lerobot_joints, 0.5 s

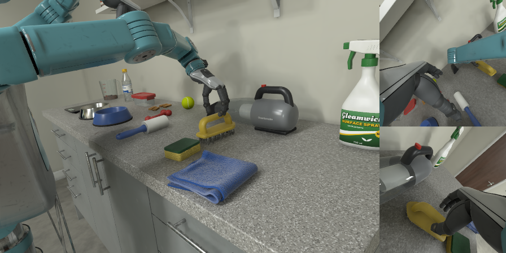R joints 103 5 -113 43 81 -101 123, 623 -209 95, 0 0 -100, 2 -100 0, 46, tips 15 16 125, 21 77 125, 4 77 125. L joints 126 8 -80 88 -98 99 -102, 473 -23 344, 0 0 -100, -100 0 0, 96, tips 15 12 123, 21 -106 124, 4 -106 125. Torso joints 316. Camera 68 -784 291, 58 76 -29, 77 -63 -11
{"right_j1.pos": 103.4, "right_j2.pos": 4.9, "right_j3.pos": -113.0, "right_j4.pos": 42.9, "right_j5.pos": 80.6, "right_j6.pos": -101.0, "right_j7.pos": 123.3, "right_grip.pos": 48, "right_thumb_x.pos": 15.3, "right_thumb_y.pos": 16.3, "right_thumb_z.pos": 124.5, "right_index_x.pos": 21.1, "right_index_y.pos": 77.3, "right_index_z.pos": 125.2, "right_middle_x.pos": 3.8, "right_middle_y.pos": 77.3, "right_middle_z.pos": 125.3, "left_j1.pos": 126.3, "left_j2.pos": 8.4, "left_j3.pos": -80.0, "left_j4.pos": 87.8, "left_j5.pos": -97.9, "left_j6.pos": 98.6, "left_j7.pos": -101.8, "left_grip.pos": 100, "left_thumb_x.pos": 15.1, "left_thumb_y.pos": 11.9, "left_thumb_z.pos": 123.1, "left_index_x.pos": 21.2, "left_index_y.pos": -105.6, "left_index_z.pos": 124.3, "left_middle_x.pos": 4.1, "left_middle_y.pos": -106.2, "left_middle_z.pos": 125.3, "t1.pos": 316.3}

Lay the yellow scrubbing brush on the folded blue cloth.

{"right_j1.pos": 103.0, "right_j2.pos": 4.3, "right_j3.pos": -116.0, "right_j4.pos": 42.5, "right_j5.pos": 82.8, "right_j6.pos": -98.8, "right_j7.pos": 124.0, "right_grip.pos": 45, "right_thumb_x.pos": 15.3, "right_thumb_y.pos": 19.4, "right_thumb_z.pos": 124.5, "right_index_x.pos": 21.1, "right_index_y.pos": 74.9, "right_index_z.pos": 125.2, "right_middle_x.pos": 3.8, "right_middle_y.pos": 74.8, "right_middle_z.pos": 125.3, "left_j1.pos": 126.3, "left_j2.pos": 8.3, "left_j3.pos": -79.9, "left_j4.pos": 87.7, "left_j5.pos": -97.9, "left_j6.pos": 98.6, "left_j7.pos": -101.9, "left_grip.pos": 100, "left_thumb_x.pos": 15.1, "left_thumb_y.pos": 11.9, "left_thumb_z.pos": 123.1, "left_index_x.pos": 21.2, "left_index_y.pos": -105.6, "left_index_z.pos": 124.3, "left_middle_x.pos": 4.1, "left_middle_y.pos": -106.2, "left_middle_z.pos": 125.3, "t1.pos": 315.8}
